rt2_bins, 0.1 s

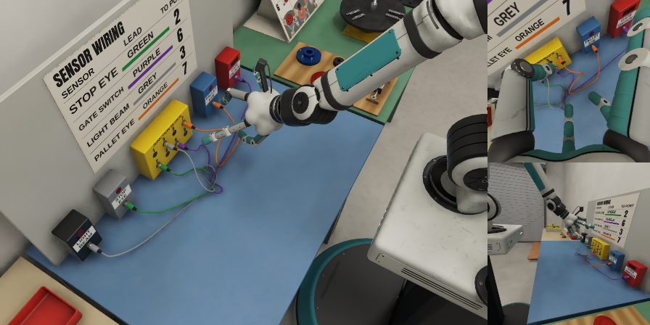R 558 59 216, 75 -11 -65, -66 -11 -74, 76, tips 0 -46 147, 113 -37 129, 27 37 147, -27 37 147, -111 -36 131. Base. Camera 207 618 958, 30 -49 -82, -86 -51 -1

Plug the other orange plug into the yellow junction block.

0 128 128 128 128 128 128 100 128 125 128 128 128 128 129 130 128 127 131 128 128 128 128 128 128 128
